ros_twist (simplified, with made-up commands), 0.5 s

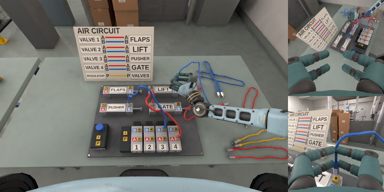R 588 -166 954, 92 39 -5, 39 -92 0, 0, tips 19 -8 110, 19 8 108, -19 11 109, -19 -11 109. L 382 382 1241, 45 -60 -66, -86 -50 -13, 26, tips 19 21 109, 19 -21 109, -19 -21 109, -19 21 109. Base. Head 0 57. Camera 122 1 1479, 54 0 -84, 0 -100 0

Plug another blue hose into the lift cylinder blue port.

right_twist: {linear: {x: 0.002, y: 0.001, z: -0.008}, angular: {x: -0.01, y: -0.01, z: 0.00}}
right_gripper: {position: 0.000}
right_thumb: {thumb_x: 0.000, thumb_y: 0.000, thumb_z: 0.000}
right_index: {index_x: 0.000, index_y: 0.000, index_z: 0.000}
right_middle: {middle_x: 0.000, middle_y: 0.000, middle_z: 0.000}
right_ring: {ring_x: 0.000, ring_y: 0.000, ring_z: 0.000}
left_twist: {linear: {x: 0.000, y: 0.000, z: 0.000}, angular: {x: 0.00, y: 0.00, z: 0.00}}
left_gripper: {position: 0.026}
left_thumb: {thumb_x: 0.000, thumb_y: 0.000, thumb_z: 0.000}
left_index: {index_x: 0.000, index_y: 0.000, index_z: 0.000}
left_middle: {middle_x: 0.000, middle_y: 0.000, middle_z: 0.000}
left_ring: {ring_x: 0.000, ring_y: 0.000, ring_z: 0.000}
cmd_vel: {linear: {x: 0.000, y: 0.000}, angular: {z: 0.000}}
head: {pan: 0.00, tilt: 0.00}
